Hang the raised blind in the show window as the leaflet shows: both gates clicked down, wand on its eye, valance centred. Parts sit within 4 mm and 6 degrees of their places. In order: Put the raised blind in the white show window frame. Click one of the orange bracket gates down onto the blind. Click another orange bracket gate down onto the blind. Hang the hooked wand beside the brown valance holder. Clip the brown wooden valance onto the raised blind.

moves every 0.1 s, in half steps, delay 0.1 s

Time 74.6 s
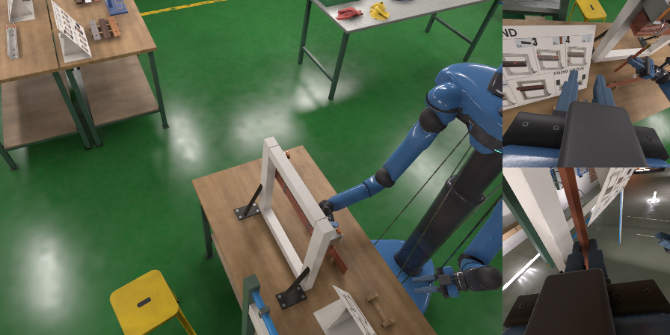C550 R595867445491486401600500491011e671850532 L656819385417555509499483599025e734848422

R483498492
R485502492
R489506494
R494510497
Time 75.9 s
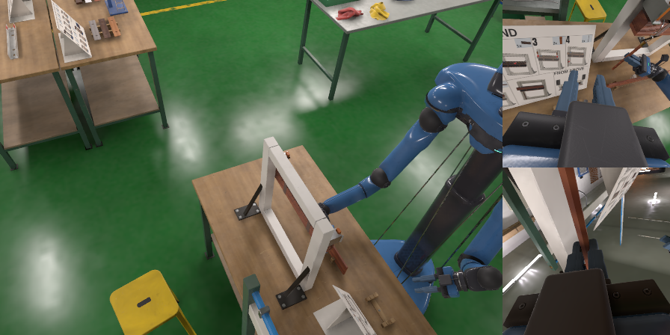C550 R591870443491487401600500491011e665848530 L656819385417555509499483599025e734848422

hold
hold
hold
R499500504 L498502502
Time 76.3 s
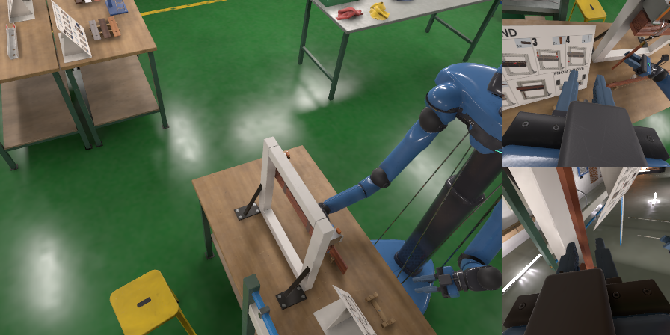C550 R591870443491487401600500491028e665848530 L656819385417555509499483599025e734848422

R502502518 L490510517498506498500
R503504535 L479520535496512497500
R506504547 L466532554494520497500
R510504558 L456540569493526495500
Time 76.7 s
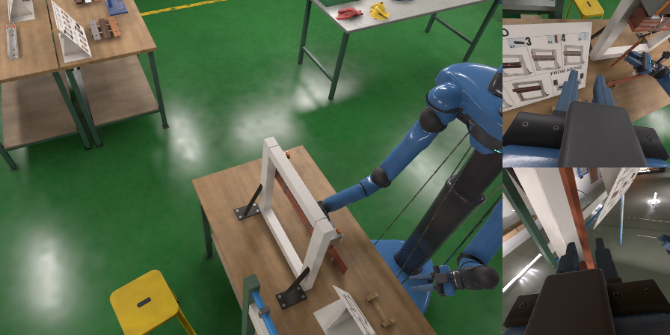C550 R591871446491487401600500491028e666849531 L654820388418556511502484599025e734848424

R517496571 L451546576493528493500
R527490584 L451548578493528493500
R532488589 L451550576491528495500
R534486591500500500500 L453550576491528495500
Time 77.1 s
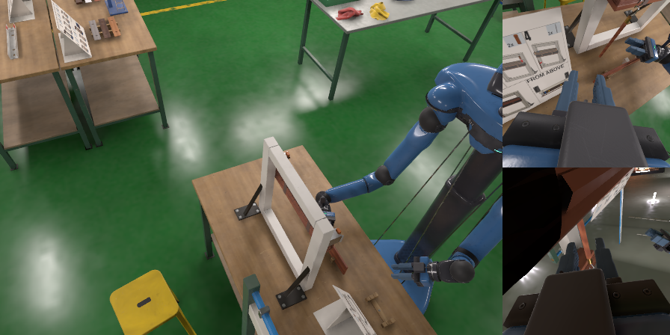C550 R595870463491487401600500491028e674852538 L642831405425561525523489597025e731849430

R534484593 L455550579493528495500
R534484593 L455550579493528495500
R534484591 L453550576491528495500
R534484591 L455550577491528495500
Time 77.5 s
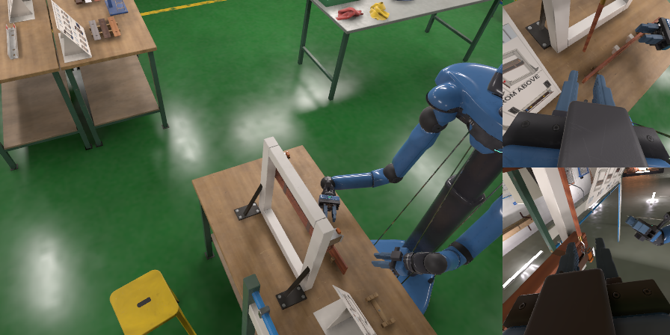C550 R602867484490487401600500490028e685854543 L632843423434566536544494590025e727849435

R532486589 L457550577493526495500
R529486581500498500500 L457550577493526495500
R524488564 L457552577490526497500
R516492545 L459550577490526497500
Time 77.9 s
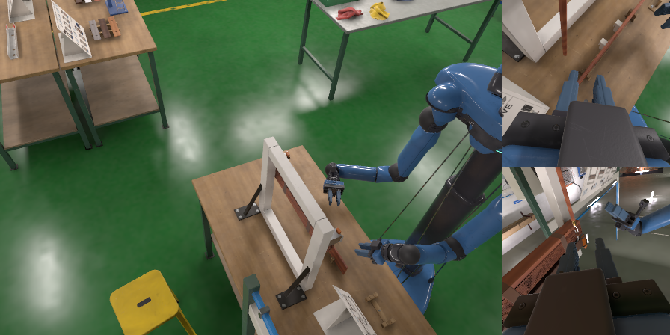C550 R609864503491488401600500491028e691855545 L622855440446571545562497579025e721848439

R507496523500500500500 L459552577493526495500
R501498506 L457550577493528495500
L457550577491528495500
L459550575491526495500
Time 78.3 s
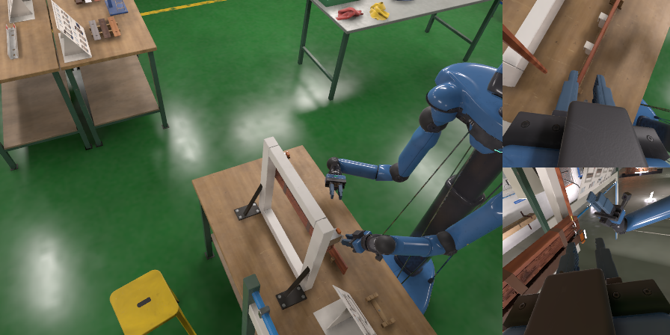C550 R612863510491488401600500490028e692855545 L613866458458576550577500564025e712844443

L460548573493526495500
L463544568492524497500
L471532553492518497500
L481522536494512497500
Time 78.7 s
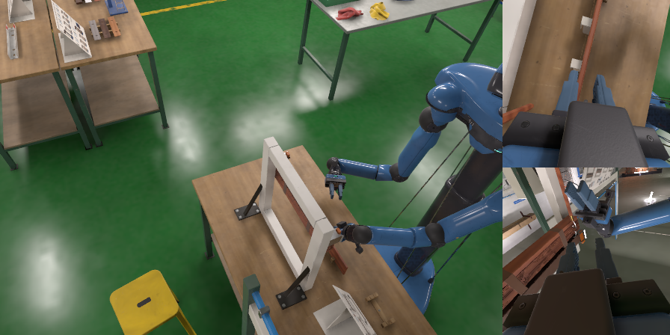C550 R612863509491488401600500491028e692855545 L605876472471580552587500549025e699836448

L492510517498506500500
hold
L500498498
hold
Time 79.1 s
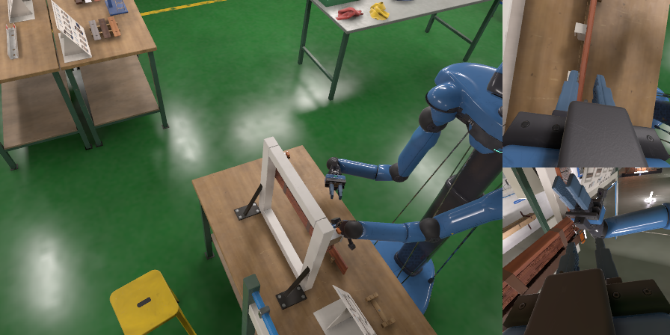C550 R611863509491488401600500491028e692855545 L601881479476582552591500541025e695832451

hold
hold
L498500500
hold
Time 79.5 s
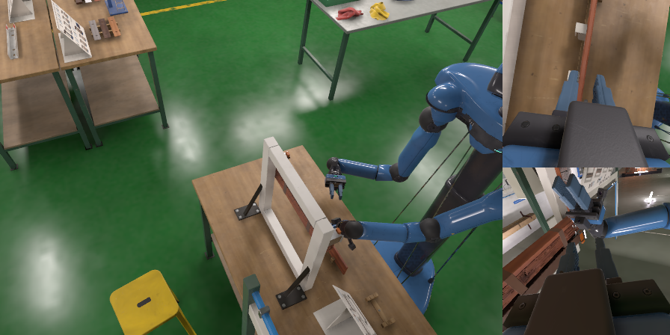C550 R611863509491488401600500491028e692855545 L601881479476582552591500542025e695832450

hold
hold
L492510515
L484520530
L478530541
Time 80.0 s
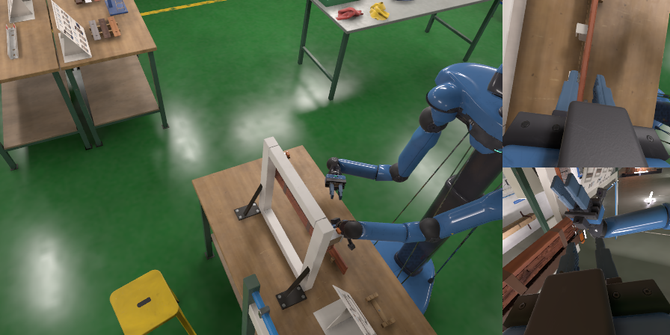C550 R612863509491488401600500491028e692855545 L600882480476582552591500542025e694832451

L475536547
L481538538
L489536523
L494532513
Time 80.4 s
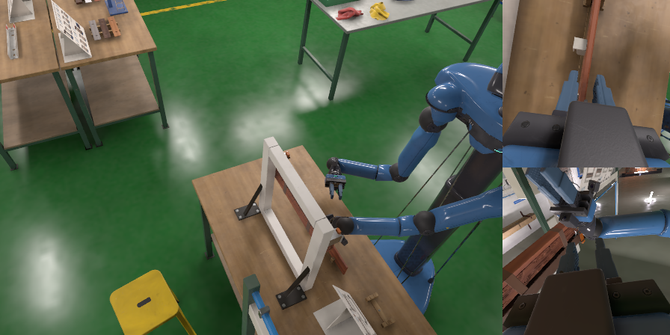C550 R611863509491488401600500491028e692855545 L595890489476582552591500542025e687825455

L495526509
L497516506
hold
hold
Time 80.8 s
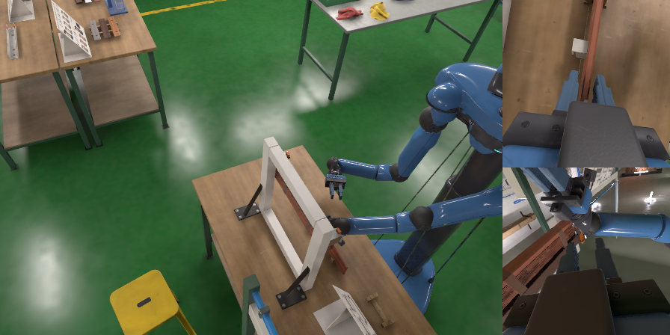C550 R612863509491488401600500491028e692855545 L594895492476582552591500542025e683820456

L500498500500500500475
hold
hold
hold
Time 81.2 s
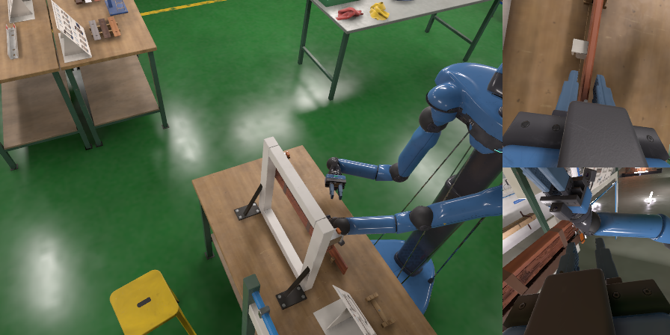C550 R612863509491488401600500491028e692855545 L594895492476582552591500542024e683819456

hold
hold
L500498500
L500486500
L500470500
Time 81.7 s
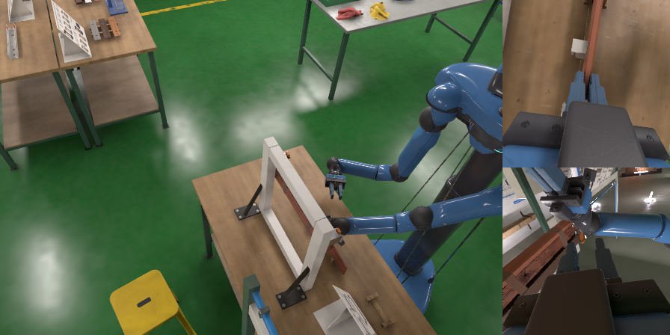C550 R612863509491488401600500491028e692855545 L594895492476582552591500542009e683819456

L502454502
L502442500
L500444500
L500456500
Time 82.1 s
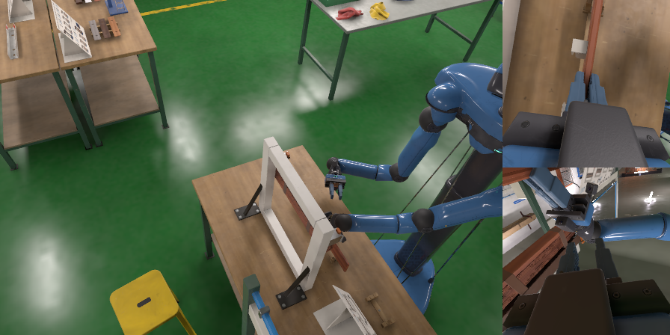C550 R611863509491488401600500491028e692855545 L594886492476582552591500542009e687824456

L500476502
hold
L500498500
hold
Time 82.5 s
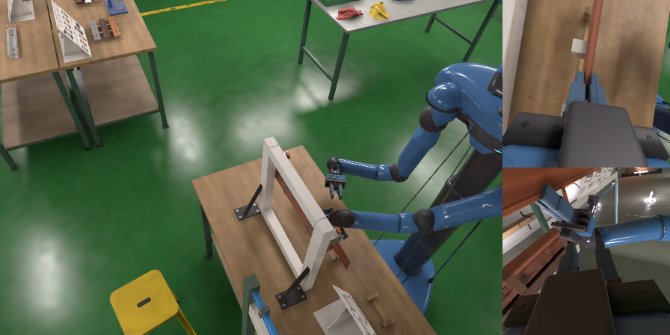C550 R612863509491488401600500491028e692855545 L594881492476582552591500542009e687825456

L500494500
L498476500
L494452499
L492424499
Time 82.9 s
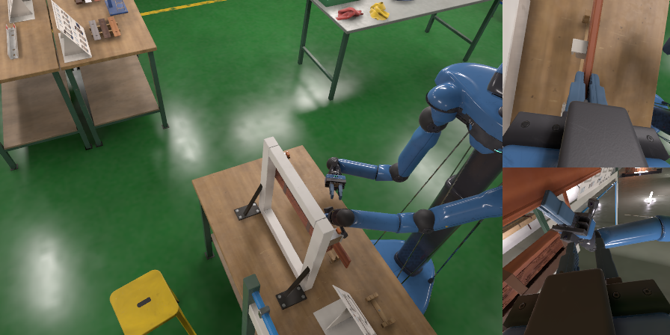C550 R611863509491488401600500491028e692855545 L594877492476582552591500542009e687825456

L490402499
L490394499
L490392501
L490390501
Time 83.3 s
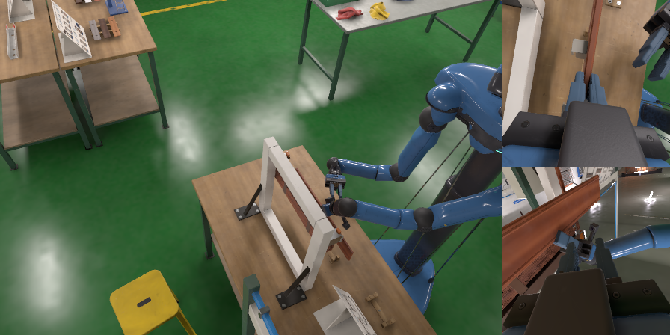C550 R611863509491488401600500491028e692855545 L592859491476582552591500542009e685822456

L492390499500500498500
L488390496
L485390494
L483390490
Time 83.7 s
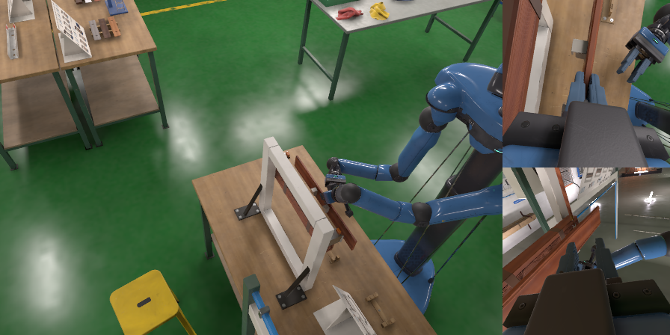C550 R611863509491488401600500491028e692855545 L589832491477582552591499542009e678813456

L480394487
L478406487
L476424485
L472454484
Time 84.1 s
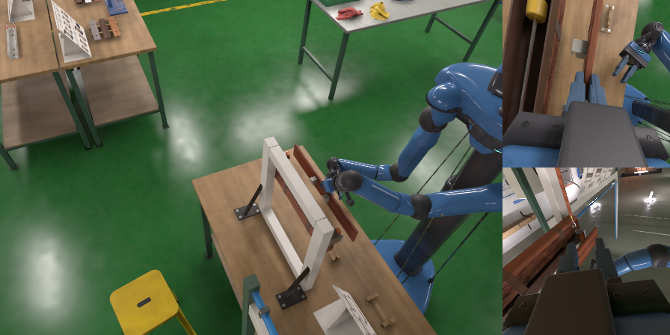C550 R611863509491488401600500491028e692855545 L584810488477582552591499542009e670797455

L470478484
L481492489
hold
hold
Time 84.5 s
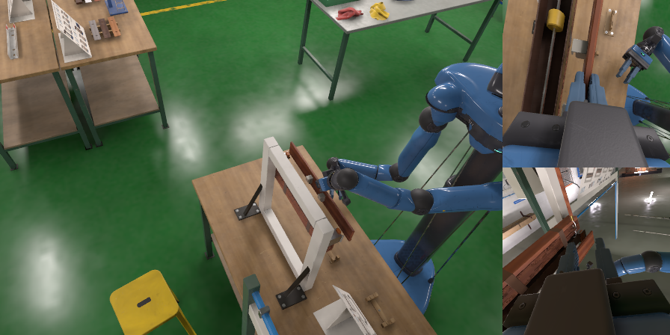C550 R611863509491488401600500491028e692855545 L579806485477582552591499542009e667787454

hold
hold
hold
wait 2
L494498497
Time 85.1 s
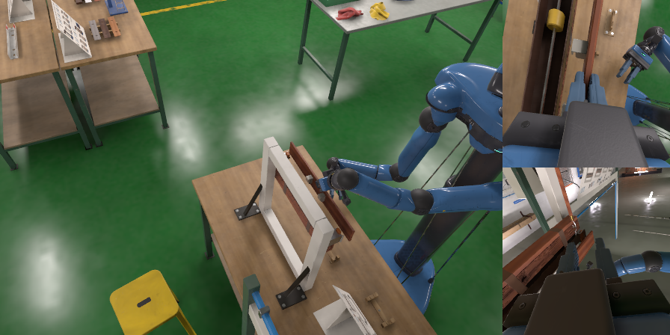C550 R611863509491488401600500491028e692855545 L579806486477582552591499542009e667787454

L489498492502500502500
L485498490
L485500490
L491504493
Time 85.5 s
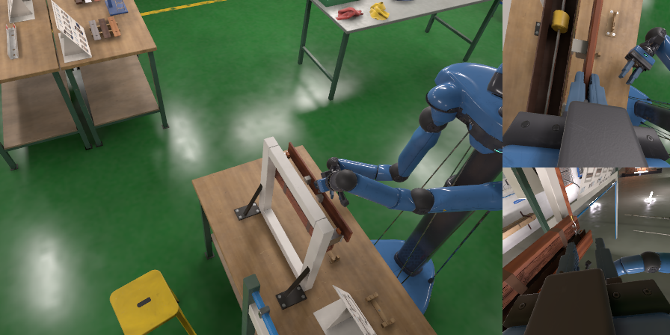C550 R611863509491488401600500491028e692855545 L577806484476582552591500542009e666784453

L494510497
L496514499
L500516500
L502516500
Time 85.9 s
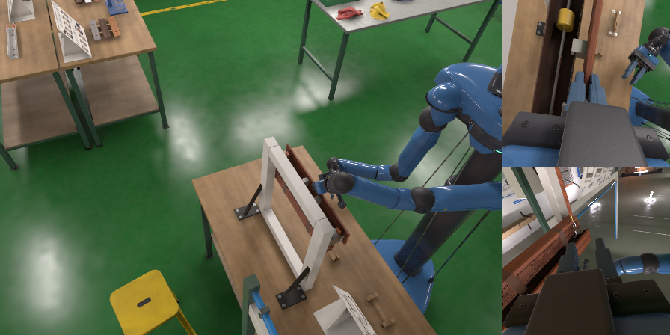C550 R611863509491488401600500491028e692855545 L575808483476582553591500542009e666782452

L502516500
L500510500
hold
hold
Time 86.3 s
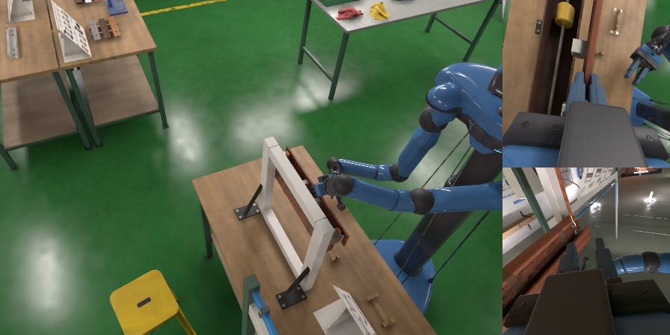C550 R612863509491488401600500491028e692855545 L575811483476582552591500542009e666784452

hold
L500502500500500500514
L500502500500500500512
hold
hold
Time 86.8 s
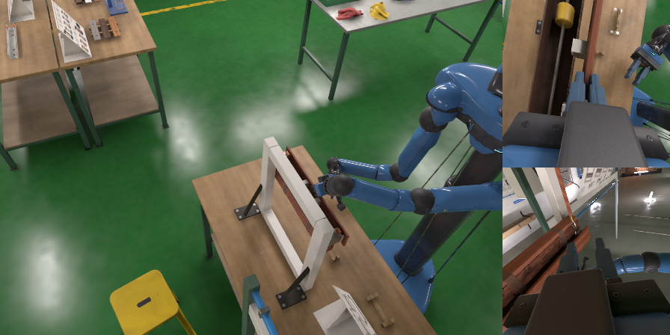C550 R612863509491488401600500491028e692855545 L575811483476582552591500542015e666784452

hold
L502498500
L502488500
L502470500
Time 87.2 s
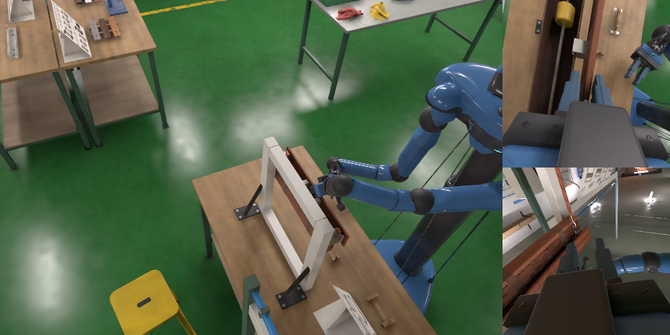C550 R611863509491488401600500491028e692855545 L575812483476582552591500542021e666784452

L504460503
L511462506
L526472516502500502500
L545488528501498504500
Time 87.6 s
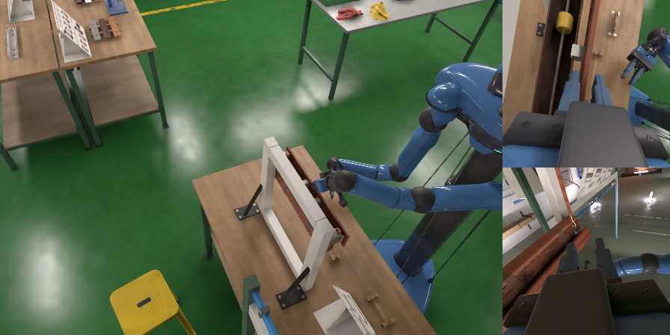C550 R612863509491488401600500491028e692855545 L576804484476582552591500542021e666782453

L563504541503498505500
L578514549505498507500
L584522552505496507500
L584528552505496507500
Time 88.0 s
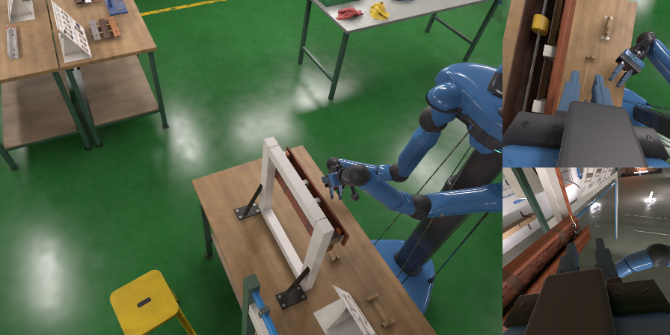C550 R611863509491488401600500491028e692855545 L589804492471579554590503544021e672802457

L571526544503498506500
L554520534503500505500
L532514520
L513508508
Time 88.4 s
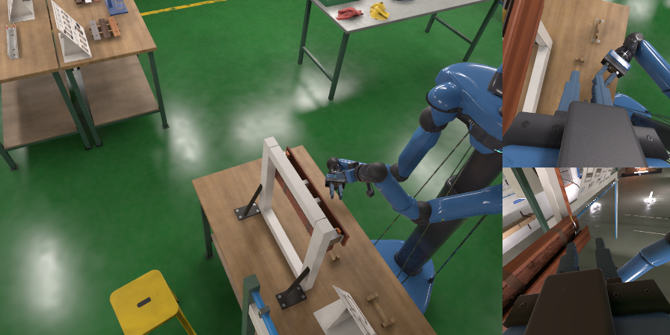C550 R612863509491488401600500491028e692855545 L604809501465576555588507546021e683818461

L502502500
L500500500500500500500
hold
hold
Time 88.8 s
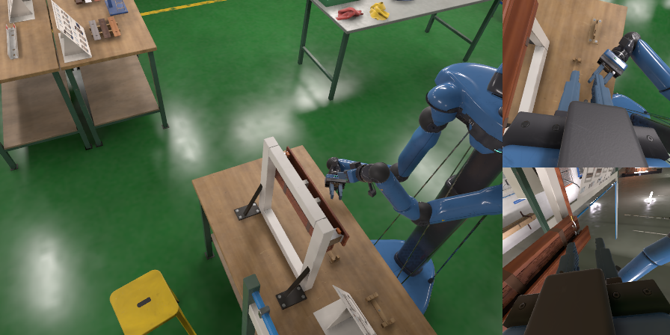C550 R611863509491488401600500491028e692855545 L606810502465576555588507546021e684820462

L500498500
hold
hold
hold
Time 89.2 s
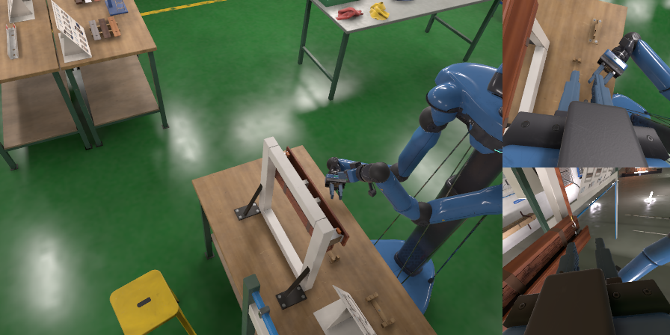C550 R612863509491488401600500491028e692855545 L606810502465576555588507546021e684820462

hold
hold
hold
hold
